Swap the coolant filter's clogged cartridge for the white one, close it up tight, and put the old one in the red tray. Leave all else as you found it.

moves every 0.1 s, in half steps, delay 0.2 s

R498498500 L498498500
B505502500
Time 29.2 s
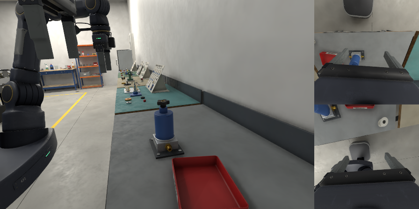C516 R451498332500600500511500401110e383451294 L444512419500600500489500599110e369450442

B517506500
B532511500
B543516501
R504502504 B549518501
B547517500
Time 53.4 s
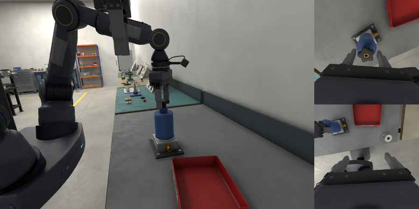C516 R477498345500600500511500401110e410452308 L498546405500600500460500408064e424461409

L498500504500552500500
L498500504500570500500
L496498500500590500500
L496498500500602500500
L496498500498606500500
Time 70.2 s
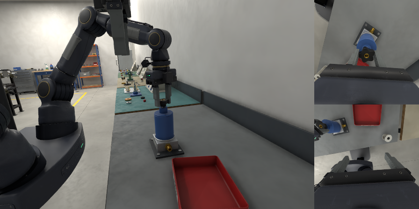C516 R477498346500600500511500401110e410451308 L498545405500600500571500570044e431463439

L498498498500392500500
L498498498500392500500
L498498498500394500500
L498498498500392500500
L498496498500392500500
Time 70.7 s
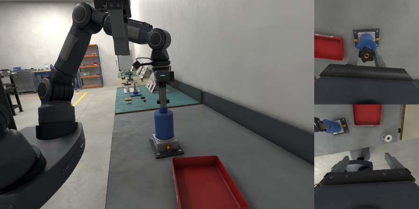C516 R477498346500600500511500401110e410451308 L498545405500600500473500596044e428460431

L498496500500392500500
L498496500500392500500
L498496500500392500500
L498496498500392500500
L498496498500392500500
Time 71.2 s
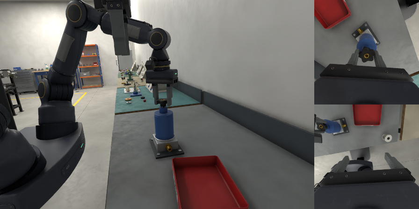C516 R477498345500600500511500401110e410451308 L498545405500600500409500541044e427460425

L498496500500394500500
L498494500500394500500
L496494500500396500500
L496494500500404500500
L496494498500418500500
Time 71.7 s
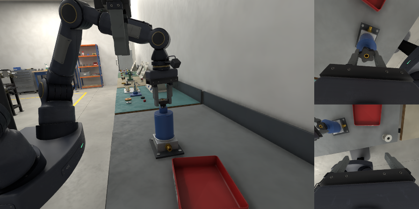C516 R477498346500600500511500401110e410451308 L498545405500600500415500447044e425460417

L496494498500436500500
L496494500500456500500
L496494500500476500500
hold
hold
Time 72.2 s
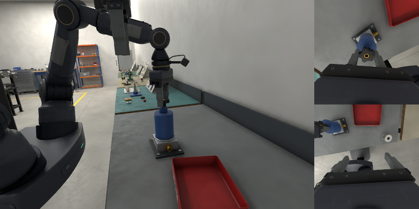C516 R477498346500600500511500401110e410451308 L498545405500600500459500409044e424461411

L496498498
L496500498500502500520
hold
hold
hold
L498500504500500500500
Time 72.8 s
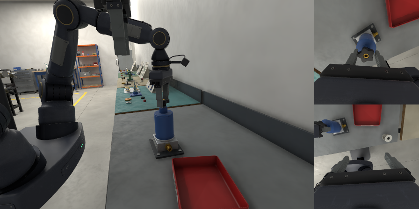C516 R477498345500600500511500401110e410451308 L498545405500600500461500408058e424461410

hold
L498500502500502500500
L496498502500516500500
L496498502500532500500
L498498502500552500500
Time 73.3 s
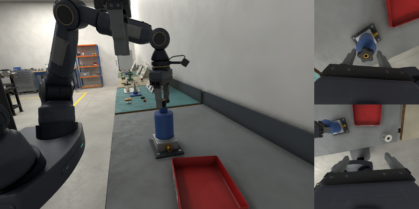C516 R477498345500600500511500401110e410451308 L498545405500600500459500409064e424461410

L498498502500570500500
L498498502498590500500
L498498502498602500500
L498498502500608498500
L498498500500606498500
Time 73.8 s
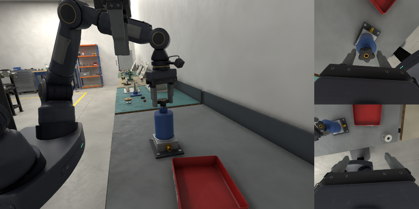C516 R477498345500600500511500401110e410451308 L498545405499600500414499449064e425460415

L496498500500606500500
L498500500500606500500
L498498500500608500500
L498496502500608500500
L498498500500606500500
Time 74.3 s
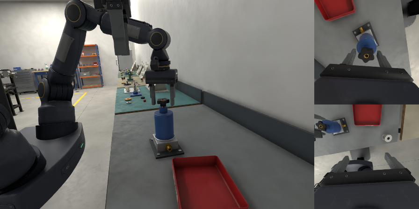C516 R477498345500600500511500401110e410451308 L498545405500600500409500542064e426460424

L498500500500608500500
L498498500500608500500
L498498500500608500500
L498498500500608500500
L498498500500606500500
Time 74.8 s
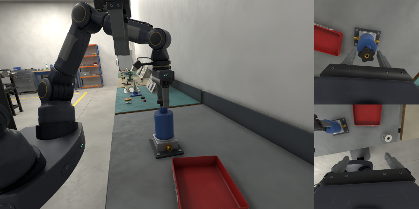C516 R477498345500600500511500401110e410451308 L498545405500600500483500599064e429460431

L498498500500608500500
L498498500500608500500
L498498500500610500500
L498500500500608500500
L498500500500608500500
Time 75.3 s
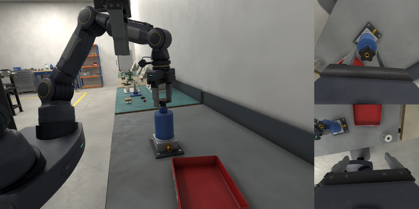C516 R477498345500600500511500401110e410451308 L498545405500600500572500570064e431462438

L496500502500606500500
L496500502500608500500
L496500502500608500500
L498500500500606500500
L498500500500606500500
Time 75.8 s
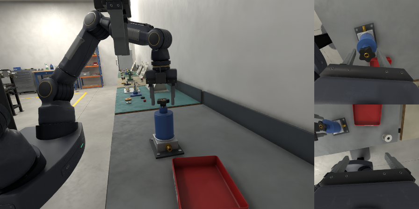C516 R477498346500600500511500401110e410451308 L498545405500600500598500480064e433465444

L498500500500606500500
L498498500500610500500
L498498500500606500500
L498498500498606500500
L498498500498594500500
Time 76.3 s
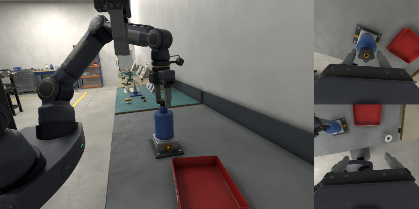C516 R477498346500600500511500401110e410451308 L498545405500600500538500408064e436469449

L498498502500582500500
L498498500500564500500
L498498502500546500500
L498498500500524498500
L498498500500508498500
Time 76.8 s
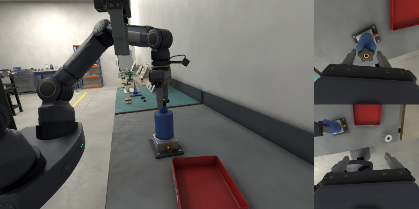C516 R477498346500600500511500401110e410451308 L498545405499600500467500406064e438472453

hold
L498498502500500500460
L498498500500500500460
L498500500500498500460
hold
L496498500500500500460
L496498500500500500460
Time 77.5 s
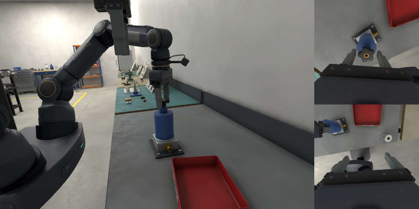C516 R477498346500600500511500401110e410451308 L498545405500600500460500408062e438472454

L496498500500500500490
L496498500498500500490
L496498500498500500490
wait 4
L496498500500486500500
L498498500500468500500
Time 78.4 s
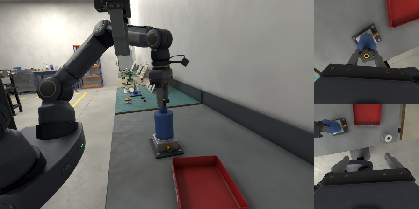C516 R477498346500600500511500401110e410451308 L498545405500600500461500408044e438472454

L496498500500446500500
L496498500500428500500
L496498500500412500500
L496498500500398500500
L496498500500394500500
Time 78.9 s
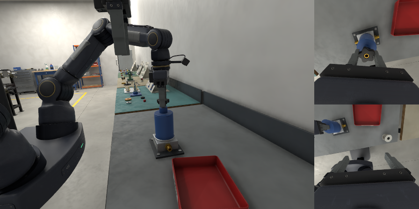C516 R477498346500600500511500401110e410451308 L498545405500600500503500400044e437470451

L496498500500390500500
L496498500500390500500
L498500500500392500500
L498500498500394500500
L498500500500392500500
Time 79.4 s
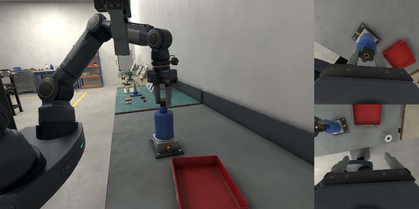C516 R477498346500600500511500401110e410451308 L498545405500600500578500438044e435467447

L498500500500392500500
L498500500500394500500
L498500500500394500500
L498500500500392500500
L500500500500390500500
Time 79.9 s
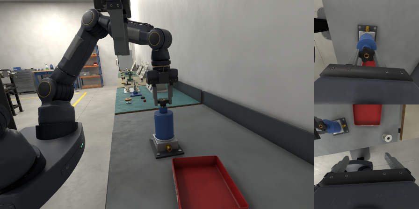C516 R477498346500600500511500401110e410451308 L498545405500600500596500529044e432464442

L500500500500392500500
L498500500500392500500
L498500500500392500500
L498498500500392500500
L500498500500394500500
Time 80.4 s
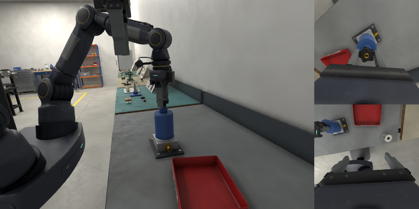C516 R477498346500600500511500401110e410451308 L498545405500600500530500595044e430462435

L500498500502392500500
L500498500502392498500
L500496500500392498500
L500496500500392498500
L500496500500392500500
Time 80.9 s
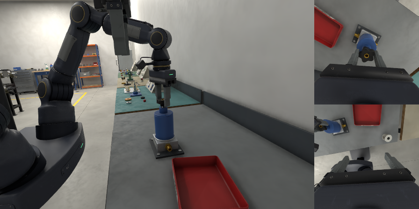C516 R477498345500600500511500401110e410451308 L498545405499600501439499579044e428460428

L500496500500394500500
L498496500500390498500
L498496500500392498500
L498498502500392500500
L498498502500396500500
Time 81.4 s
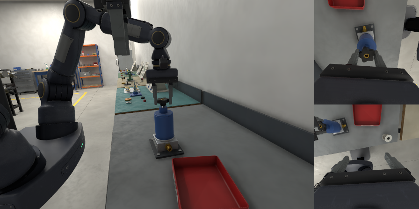C516 R477498345500600500511500401110e410451308 L498544405499600500400499493044e426460421

L496498502502404500500
L496498500502418500500
L496498500500438500500
L498498502500456500500
L498500502500474500500
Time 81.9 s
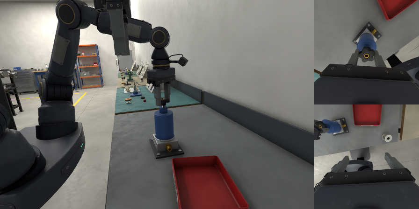C516 R477498345500600500511500401110e410451308 L498544405500600500442500418044e424460413

hold
hold
hold
hold
hold
L494496502
